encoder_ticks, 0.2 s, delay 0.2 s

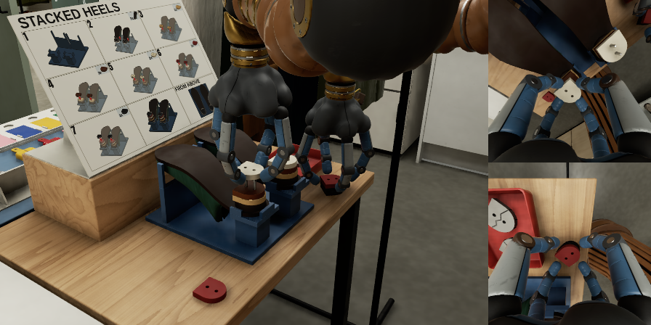R joints 8 -14 17 87 4 -74 -155, 359 -414 36, 0 0 -100, -64 77 0, 61, tips 0 -40 179, 40 0 179, 0 40 179, -40 0 179. L joints -47 8 -3 81 0 -90 135, 421 -153 155, 0 0 -100, -8 -100 0, 42, tips 0 31 179, 30 0 179, 0 -31 179, -31 0 179. Torso joints 802. Camera 59 504 529, 45 -78 -44, -87 -49 -1
2138,1893,2241,3035,2093,1209,283,61,0,-40,179,40,0,179,0,40,179,-40,0,179,1518,2143,2013,2972,2052,1029,3581,42,0,31,179,30,0,179,0,-31,179,-31,0,179,802

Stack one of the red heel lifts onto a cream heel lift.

2137,1894,2240,3025,2092,1219,285,61,0,-40,179,41,0,179,0,40,179,-41,0,179,1518,2142,2013,2975,2052,1030,3581,27,0,22,174,16,0,173,1,-18,174,-19,0,173,802
